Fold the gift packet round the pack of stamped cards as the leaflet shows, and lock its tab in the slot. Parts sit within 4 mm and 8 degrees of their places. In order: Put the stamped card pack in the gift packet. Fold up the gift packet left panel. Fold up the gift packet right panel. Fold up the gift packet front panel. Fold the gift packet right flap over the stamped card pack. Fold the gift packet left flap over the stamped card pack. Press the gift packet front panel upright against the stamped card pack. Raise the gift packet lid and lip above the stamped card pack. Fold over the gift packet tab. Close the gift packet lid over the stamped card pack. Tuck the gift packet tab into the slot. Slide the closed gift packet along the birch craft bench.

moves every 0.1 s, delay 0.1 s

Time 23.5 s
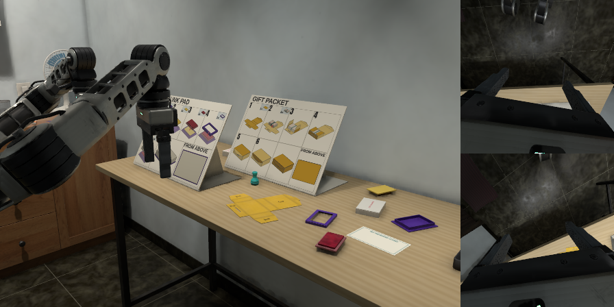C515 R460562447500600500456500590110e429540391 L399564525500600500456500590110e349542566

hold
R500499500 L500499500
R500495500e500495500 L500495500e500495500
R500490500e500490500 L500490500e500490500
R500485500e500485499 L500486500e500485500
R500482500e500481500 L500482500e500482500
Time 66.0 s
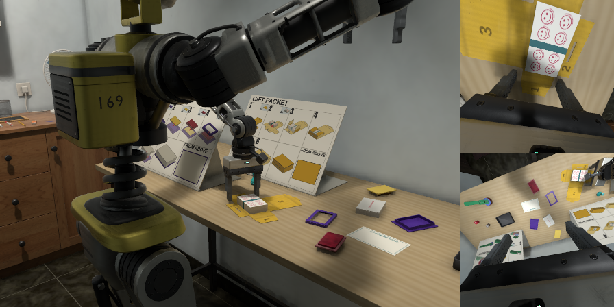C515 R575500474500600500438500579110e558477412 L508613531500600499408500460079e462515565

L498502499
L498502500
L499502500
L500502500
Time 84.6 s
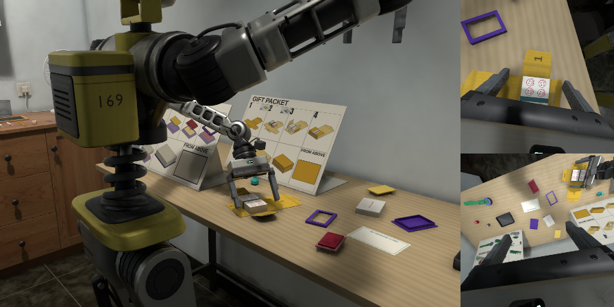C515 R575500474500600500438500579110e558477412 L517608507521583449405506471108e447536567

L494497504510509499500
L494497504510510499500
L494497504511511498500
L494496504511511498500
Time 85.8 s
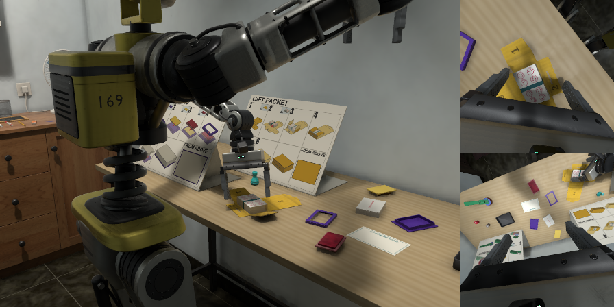C515 R575500474500600500438500579110e558477412 L510605510508597475404514525108e454526567

L495501500505515499500
L495501500506515499500
L494500501506515500500
L495500501505515500500
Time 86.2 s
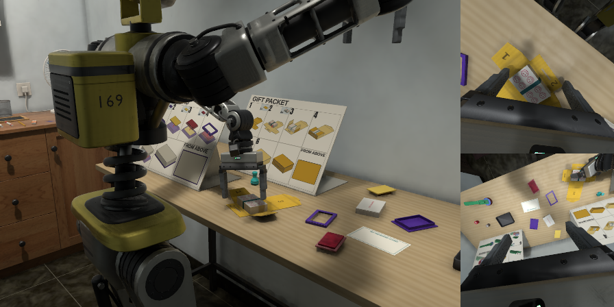C515 R575500474500600500438500579110e558477412 L507605511504598483414512549108e457524566

L495500501505515500500
L495501501505514499500
L495500500505514499500
L495501501505513499500
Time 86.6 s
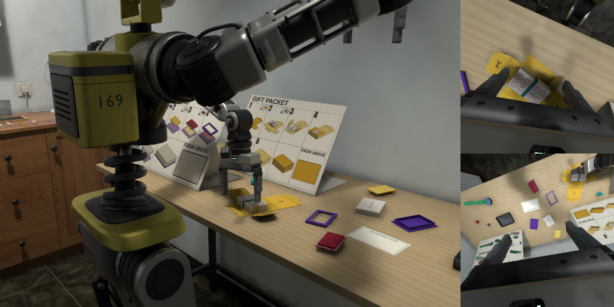C515 R575500474500600500438500579110e558477412 L505606511502599490427508567108e459522565

L496501501505513500500
L497502501505513500500
L497504500504513500500e508495496
L497506500503512500500
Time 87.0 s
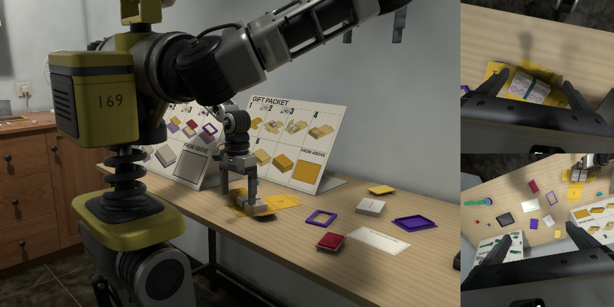C515 R575500474500600500438500579110e558477412 L503606511501600497441503581108e462521564

L499506500502511500500
L500507499502511501500
L499509499501510501500
L499511500501506500500
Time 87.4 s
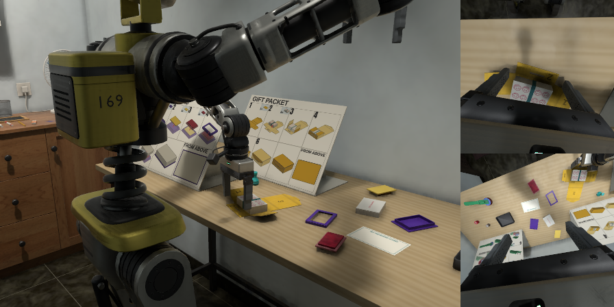C515 R575500474500600500438500579110e558477412 L503609511500600500456500590108e464521562

L499511500501503500500
L500507500
hold
hold
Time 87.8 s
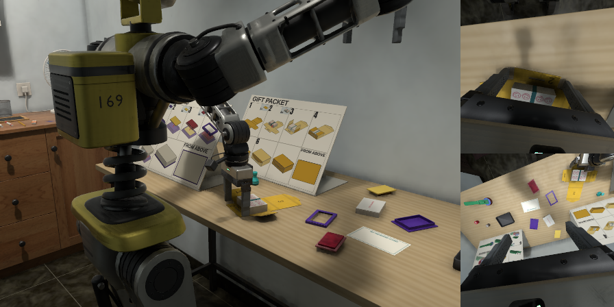C515 R575500474500600500438500579110e558477412 L503613511500600501460499592108e465523561

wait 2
L500501500499499500500
hold
L500502500
hold
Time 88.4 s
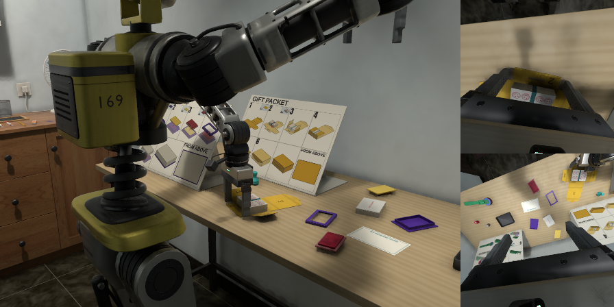C515 R575500474500600500438500579110e558477412 L503613511500600500459500591108e465523562

L500502500
L500502500
L500502500
L500502500
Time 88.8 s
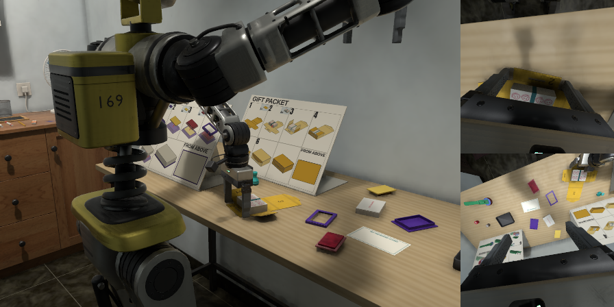C515 R575500474500600500438500579110e558477412 L503614511500600500459500591108e465524561

L500502500
L500502500
L500502500
L500502500
